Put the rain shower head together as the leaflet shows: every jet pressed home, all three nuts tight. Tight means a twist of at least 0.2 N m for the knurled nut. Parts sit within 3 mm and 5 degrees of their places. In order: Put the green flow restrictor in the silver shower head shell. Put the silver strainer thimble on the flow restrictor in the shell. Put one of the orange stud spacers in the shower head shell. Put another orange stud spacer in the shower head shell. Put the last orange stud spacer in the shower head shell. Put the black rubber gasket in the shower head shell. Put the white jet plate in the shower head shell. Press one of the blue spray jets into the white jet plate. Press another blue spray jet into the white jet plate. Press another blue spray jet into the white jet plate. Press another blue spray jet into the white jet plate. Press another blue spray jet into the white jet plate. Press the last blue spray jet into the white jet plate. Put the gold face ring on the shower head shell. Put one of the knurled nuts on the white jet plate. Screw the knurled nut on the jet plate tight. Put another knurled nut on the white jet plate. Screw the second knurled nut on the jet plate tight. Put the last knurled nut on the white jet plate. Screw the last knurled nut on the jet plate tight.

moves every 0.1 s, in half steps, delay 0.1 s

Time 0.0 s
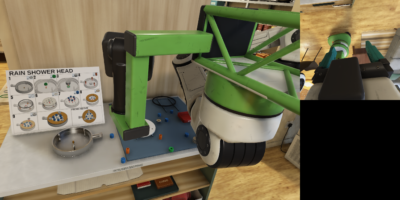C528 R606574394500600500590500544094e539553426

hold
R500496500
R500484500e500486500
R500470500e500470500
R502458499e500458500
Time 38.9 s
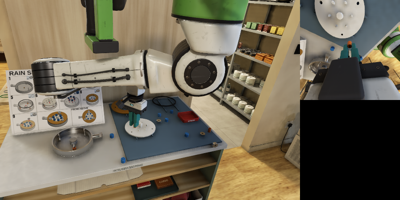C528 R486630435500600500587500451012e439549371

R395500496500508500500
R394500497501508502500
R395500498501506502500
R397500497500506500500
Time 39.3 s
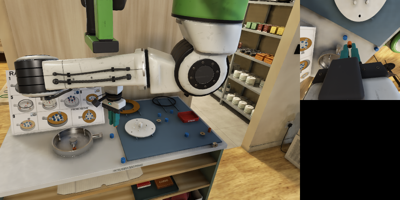C528 R463630434500600500585500447012e438545360

R397500497500506500500
R398502499501506502500e503516473
R402504498501504502500e504522478
R419510496500504500500
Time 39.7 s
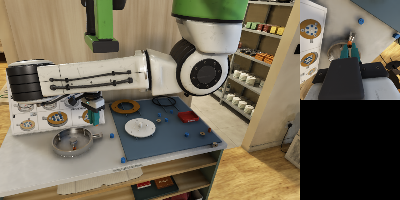C528 R441630434500600500582500443012e438548354

R439514497
R462512499
R483506499
hold
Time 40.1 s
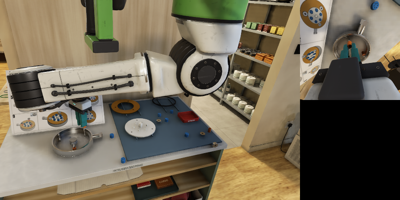C528 R433633433501600500582500442012e438550354

hold
hold
R500504500
R498510501
R501512502
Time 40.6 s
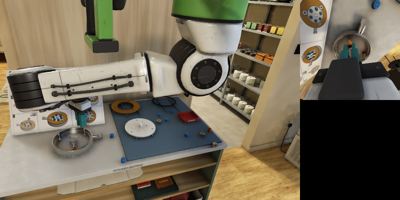C528 R432634433500600500582500442012e439550354

R501510502
R502512499
R502512499
R500508500
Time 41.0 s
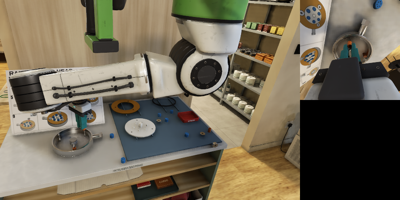C528 R432637433500600500582500442012e439552355

hold
hold
hold
R500512500
R500526500
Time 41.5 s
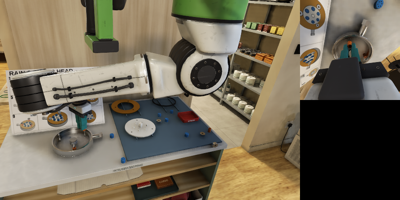C528 R432637433500600500582500442012e439553355

R502534499
R502534499
R500524500e502508506
R500516500
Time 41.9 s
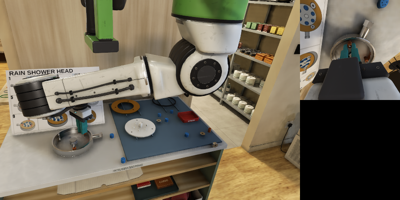C528 R432644433500600500582500442012e440556356

R501510502
R500506500
R500502500
hold
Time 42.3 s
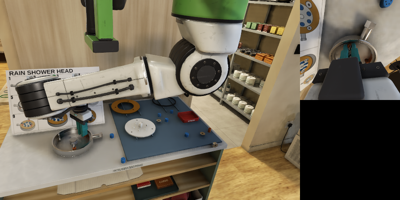C528 R432646433500600500582500442012e440557357

hold
R500500500500500500514
R500500500500500500507
hold
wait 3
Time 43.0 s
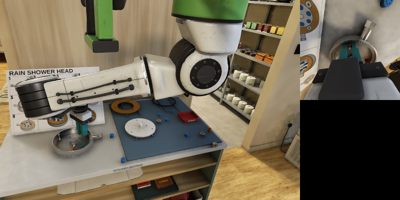C528 R432646433500600500582500442019e440557357

R502484499
R502454499
R514434504
R535430512e490460498
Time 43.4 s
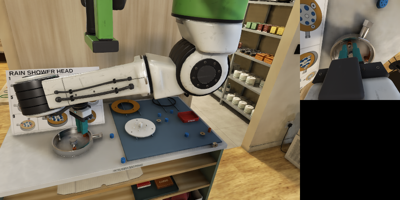C528 R433638434500600500582500442019e439553355

R564448519e492468512
R588470524500502500500e497486524
R602488528500506500500e500498537
R604496531500508500500e502502548
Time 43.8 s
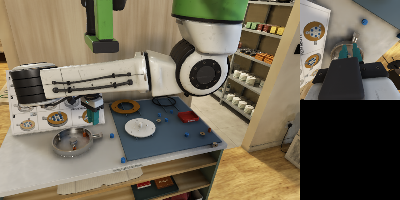C528 R450631439500600501580501441019e438549360

R606500530499508498500e505508554
R607500529499508498500e509514559
R607500529500508500500e510512560
R609498527500508500500e514510568
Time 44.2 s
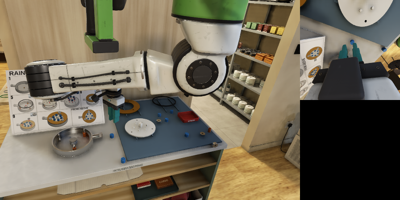C528 R473631445500600500577500436019e440551372

R609500524500508500500e517514568
R608500523500508500500e523518572
R606500521500508500500e528518574
R608498520499508498500e532516576
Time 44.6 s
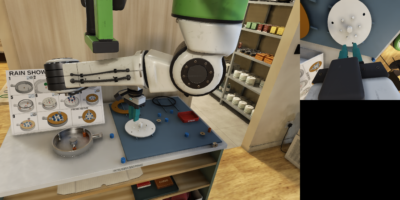C528 R493631450499600500573501432019e443553384

R608498520499506498500e538514581
R609500519500508500500e544514581
R609500516500508500500e553518582
R611500515502508499500e557518578
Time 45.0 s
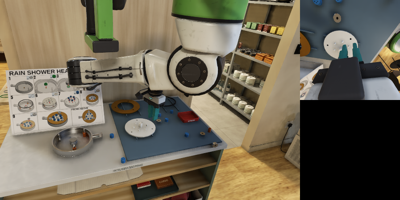C528 R519631454500600500569500428019e454557405

R608498515502508499500e561514577
R608498512500508500500
R610500510500508500500
R610500510500508500500
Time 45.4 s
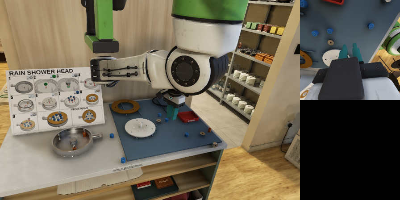C528 R542631457500600500565500424019e468561422

R610500508500508500500
R610500505500508500500e587506560
R609500503502508499500e590502554
R610500505502508499500e592504547
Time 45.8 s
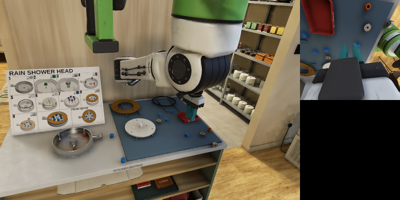C528 R566631459500600500560500420019e487563435

R606506503500506500500e596508541
R600512503500504500500e594510532
R582520503
R555528502
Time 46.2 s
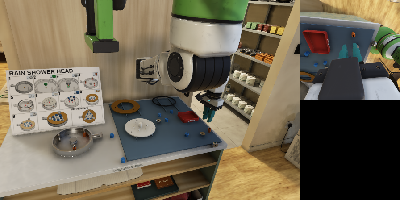C528 R586633459499600500558500418019e506565442

R530526501
R513514499
R503502500
hold
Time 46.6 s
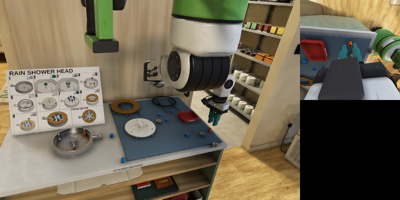C528 R590637460500600500558500418019e511567442

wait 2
R500520500500500500509
R500538500
R500542500
R500532500
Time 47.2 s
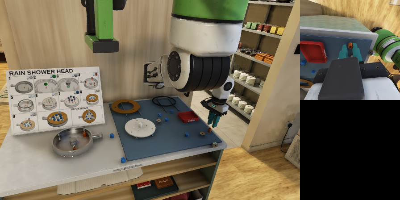C528 R590642460500600500558500418019e511570441

R500518500
R500506500
hold
hold
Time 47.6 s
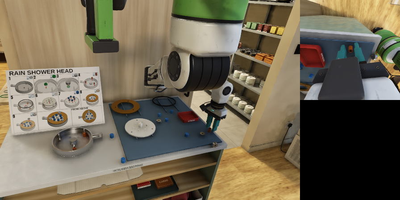C528 R590646460500600500558500418028e512571440

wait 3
Re497524487
Re497546476
Re501552470
Re503546470
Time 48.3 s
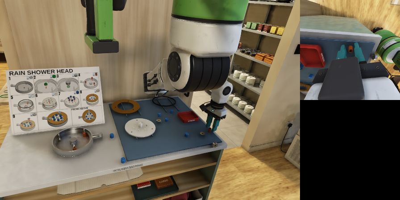C528 R590645460500600500558500418028e511579436

hold
hold
hold
hold
R500500500500502500480
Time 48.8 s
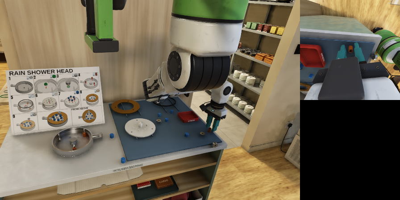C528 R590645460500600500558500418028e512582434

hold
hold
hold
hold
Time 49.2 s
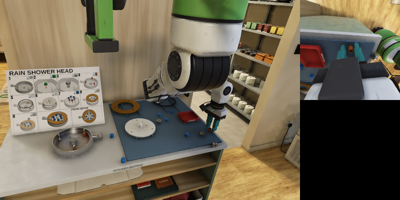C528 R590646460500600500557500418021e512582434

hold
hold
hold
R500490500
R497462500
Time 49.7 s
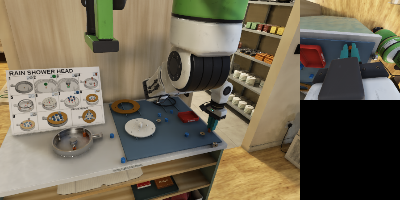C528 R590646460500600500557500418012e512582434

R486438496
R454434490
R422444483500504500500
R401464480500508500500
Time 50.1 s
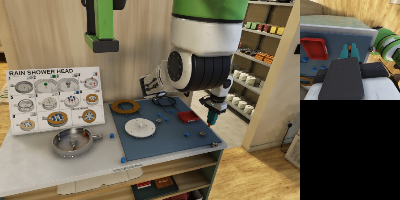C528 R584634459500600500557500418012e502578433

R394482479498512501500
R390494477498514501500
R388498478498514501500e402488445
R388500478498514501500e403484441
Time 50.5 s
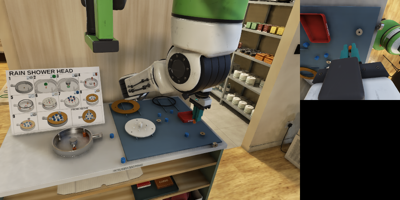C528 R564630455500600501550500414012e486578426

R388500478498514501500e408482434
R390500477498514501500e413480427
R390500477498514501500e419476422
R390500477500514500500e423472418
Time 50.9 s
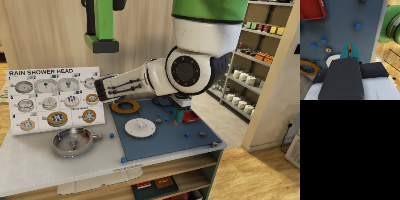C528 R537630449500600500540500408012e463573407

R388500478500514500500e431472414
R389498480498514501500e438472414
R391498478498514501500e446470414
R390500477500514500500e453464416
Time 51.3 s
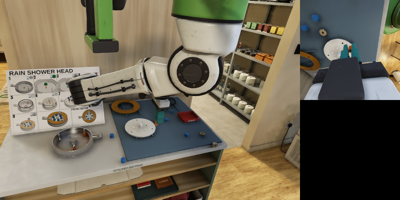C528 R517630445500600500531500405012e452568393

R390500477500514500500e459466414
R389498480500514500500e466468415
R391500478500514500500e473468420
R390500477500514500500
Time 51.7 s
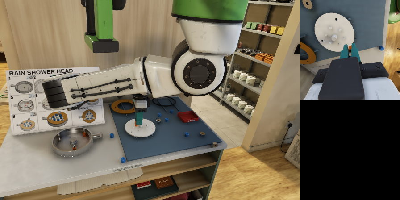C528 R490630440500600500520500402012e442560371

R390498477500514500500
R389498480501514502500
R389500480501514502500
R389500480500514500500
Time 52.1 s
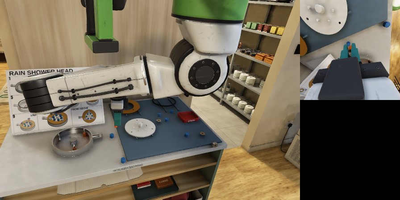C528 R467630435500600500509500400012e440555357

R390498477498514501500
R390498477501514502500e498482467
R391500478501514502500e498482473
R390500477500512500500e498486483
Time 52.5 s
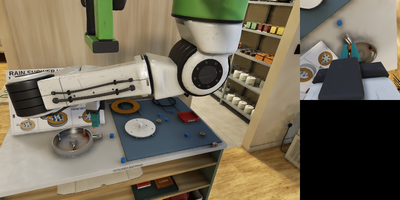C528 R443630430500600500499500400012e439551349

R391502478500510500500
R395504480501508502500
R408508482501506502500
R429512485
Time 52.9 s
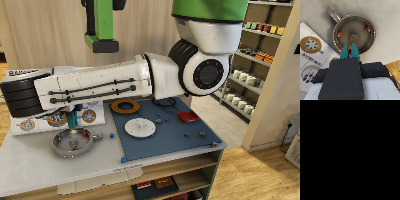C528 R420631425500600500492500400012e439551348

R452514491
R478510496
hold
hold
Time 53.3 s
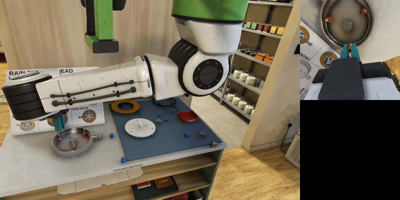C528 R412633424500600501491501400012e440553348

hold
R500504500
R500508500
R501512502
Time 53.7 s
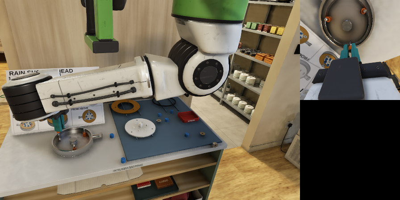C528 R412634424500600501491501400012e440553349

R501512502
R500512500e500498503
R499510498
R500508500
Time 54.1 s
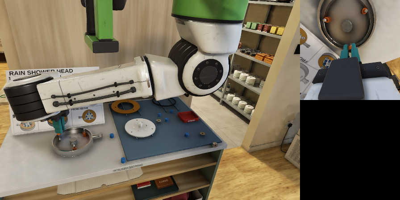C528 R412636424500600500491500400012e440553349

hold
hold
hold
R500512500
R500526500
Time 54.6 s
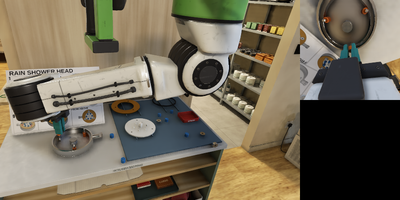C528 R412637424500600501491501400012e440554350

R500534500
R502544499499502498500
R501532502
R500516500
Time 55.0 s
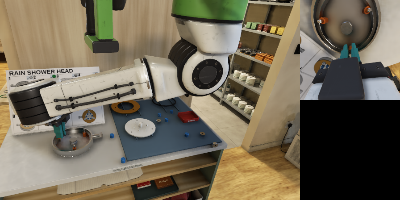C528 R412644424500600500491500400012e441558351

R500510500
R500504500
R501502502
hold
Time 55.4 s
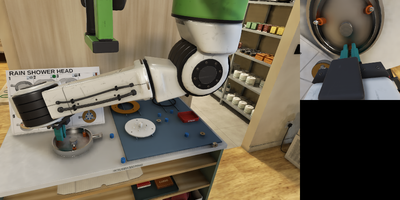C528 R412646424500600500491500400012e441559352

hold
hold
R500498500500500500514
R500498500500500500507
hold
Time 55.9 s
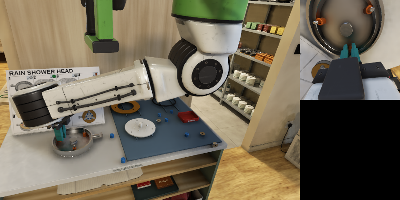C528 R412646424500600500491500400013e441559352

hold
R502484499
R502456499
R511436506
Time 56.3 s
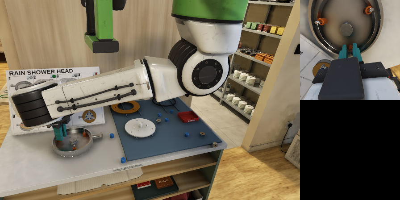C528 R412642424500600500491500400019e441557351

R530432516e489458496
R558446529500498500500e491466502
R578468541500494500500e495482515
R593488549500492500500e498498528
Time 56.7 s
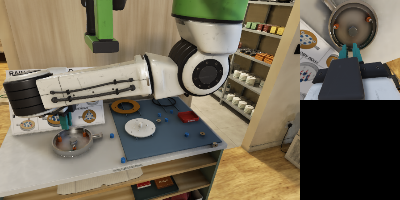C528 R423631429500600500493500400019e439551351

R597498551500490500500e499502538
R597500551500490500500
R596500552499488498500
R595498555499488498500
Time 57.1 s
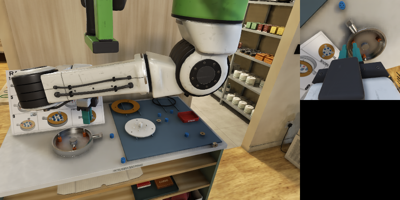C528 R443631441500600500501500400019e439552360

R594500556500488500500e507510563
R594500556502488499500e511508570
R594500556502488499500
R592498557500490500500
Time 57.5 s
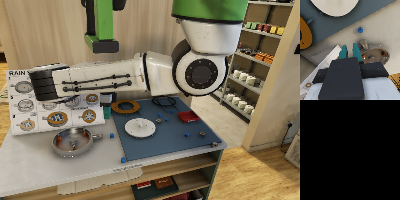C528 R460631451500600500509500400019e440554371

R591500559500490500500
R589500560500488500500
R589500563500488500500e534508585
R588498564500488500500e538504586
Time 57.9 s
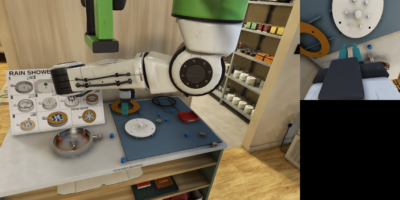C528 R482631466500600500518500402019e447557392

R588498564500488500500e544506584
R588500564500488500500e550506581
R586500565500488500500e557506580
R585500567502488499500e561508577
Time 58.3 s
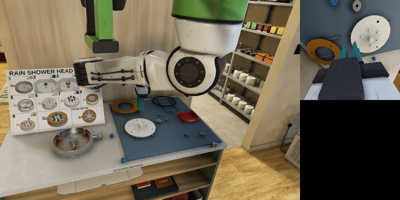C528 R501631480500600499527499404019e458558411

R585498570502488499500e566504575
R583498571501488502500e573500574
R583498571501490502500e579498572
R582500572502490499500e583494568
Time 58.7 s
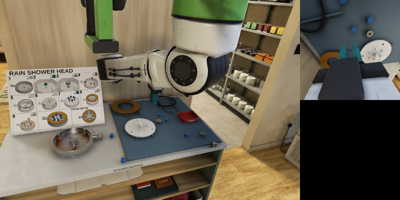C528 R516631493500600499534499406019e469559423

R580502574502488499500
R577506571503490500500
R573516566501494502500
R557524554
